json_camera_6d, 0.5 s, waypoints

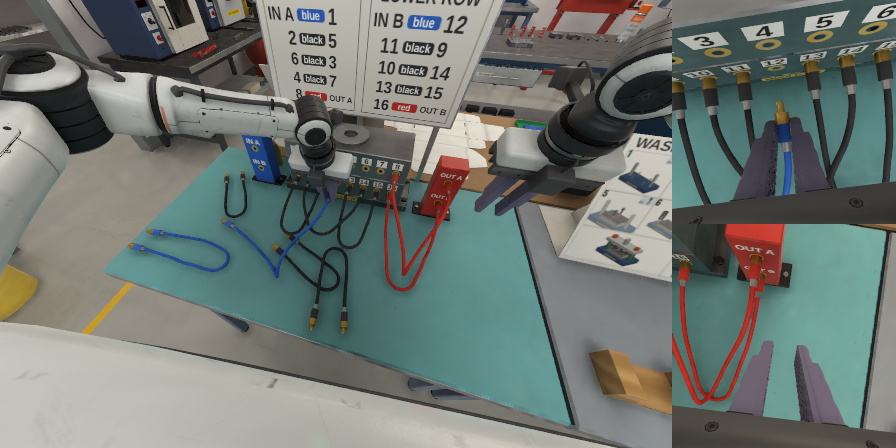R 297 -34 430, 8 37 92, 96 22 -18, 25. L -18 -77 611, 9 36 93, 96 22 -17, 15. Base. Head 10 52. Camera 1365, 0 -62 -79
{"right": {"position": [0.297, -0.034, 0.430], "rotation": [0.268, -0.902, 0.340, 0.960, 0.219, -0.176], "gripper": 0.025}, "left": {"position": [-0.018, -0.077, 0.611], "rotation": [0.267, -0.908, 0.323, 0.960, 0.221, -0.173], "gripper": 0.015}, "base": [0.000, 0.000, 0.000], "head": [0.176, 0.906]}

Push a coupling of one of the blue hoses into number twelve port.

{"right": {"position": [0.297, -0.034, 0.430], "rotation": [0.268, -0.901, 0.340, 0.960, 0.219, -0.175], "gripper": 0.025}, "left": {"position": [-0.011, -0.092, 0.634], "rotation": [0.266, -0.909, 0.322, 0.960, 0.220, -0.173], "gripper": 0.000}, "base": [0.000, 0.000, 0.000], "head": [0.175, 0.905]}
